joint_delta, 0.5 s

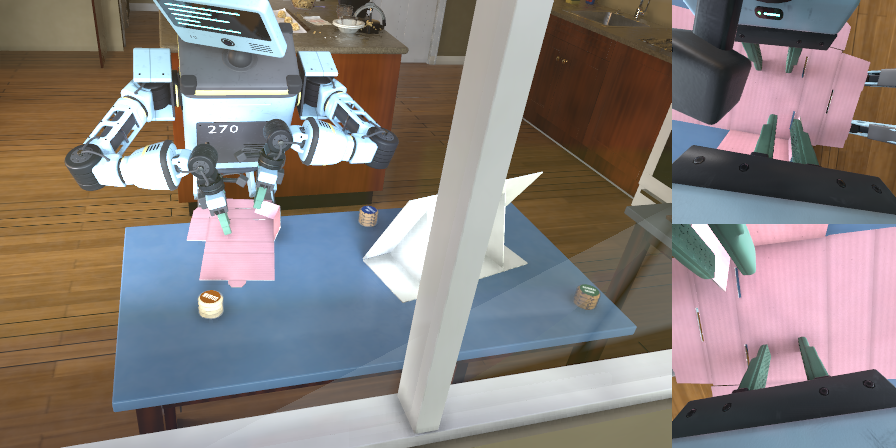R joints 96 34 -72 117 75 -87 -12, 435 -72 16, 0 26 -97, 100 0 0, 40. L joints 108 25 -76 115 84 -89 -11, 416 18 75, -4 -24 -97, -99 15 0, 20. Torso joints 331. Base. Camera 1790 -167 882, -81 25 -53, 24 97 8

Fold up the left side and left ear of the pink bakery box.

R496499497499499503498501 L478511532394517543374524 B500500500
